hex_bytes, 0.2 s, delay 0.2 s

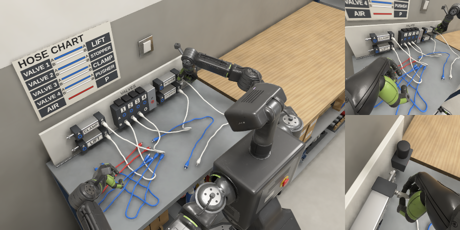R 5 1019 1293, -53 85 -1, 66 42 63, 2, tips 16 34 106, 19 57 107, 6 45 63, -10 43 56, -22 42 50. L -228 965 663, 59 74 31, 46 1 -89, 14, tips 17 -26 107, 17 -68 108, 7 -44 74, -10 -41 66, -21 -39 60. Base. Camera 1147, -3 70 72, 100 4 0

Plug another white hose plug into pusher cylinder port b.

8297E38067D2847867FFF8008008008008008008008008008008008008008008008098107FF800800800D898008008008008008008008008008008008008008008007FD7FF7FE
